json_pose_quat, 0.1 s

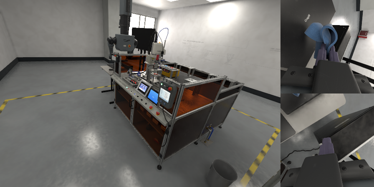R 568 -368 198, 38 14 -91, 88 -36 31, 0. L 600 -127 138, 69 -43 -58, 32 -54 78, 11. Base. Camera -2079 1102 777, 71 -55 -44, -57 -82 10
{"right": {"position": [0.568, -0.368, 0.198], "rotation": [0.053, 0.800, 0.563, 0.200], "gripper": 0.000}, "left": {"position": [0.600, -0.127, 0.138], "rotation": [0.365, 0.831, 0.313, 0.279], "gripper": 0.011}, "base": [0.000, 0.000, 0.000]}

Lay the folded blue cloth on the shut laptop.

{"right": {"position": [0.569, -0.374, 0.199], "rotation": [0.054, 0.801, 0.562, 0.199]}, "left": {"position": [0.598, -0.126, 0.108], "rotation": [0.389, 0.818, 0.314, 0.284], "gripper": 0.007}}
